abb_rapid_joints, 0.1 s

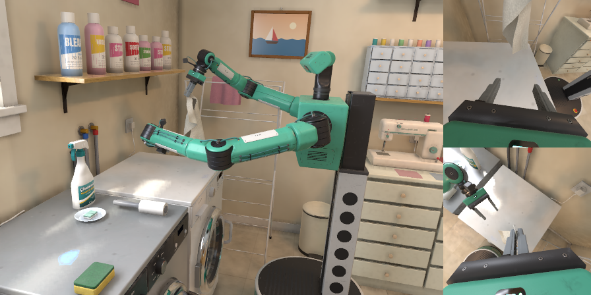R joints 103 17 -69 74 -97 93 10, 714 -28 405, 40 23 -89, 71 -69 14, 4. L joints 76 32 -71 59 128 -84 -82, 716 142 145, -22 -79 -57, -96 27 0, 72. Torso joints 618. Camera 148 1584 603, 22 -94 -27, -97 -24 4
T_ROB_R: MoveAbsJ [103.2,17.5,-69.1,74.2,-97.5,93.1,9.6], vmax, fine, tool0;
T_ROB_R: g_MoveTo 3.8;
T_ROB_L: MoveAbsJ [76.0,31.5,-70.8,58.9,128.1,-84.2,-82.0], vmax, fine, tool0;
T_ROB_L: g_MoveTo 72.0;
Set_torso [618.1];

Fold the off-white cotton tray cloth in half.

T_ROB_R: MoveAbsJ [102.6,17.3,-68.5,73.1,-95.9,92.4,0.2], vmax, fine, tool0;
T_ROB_R: g_MoveTo 6.3;
T_ROB_L: MoveAbsJ [76.4,29.5,-70.8,56.8,127.7,-85.6,-83.5], vmax, fine, tool0;
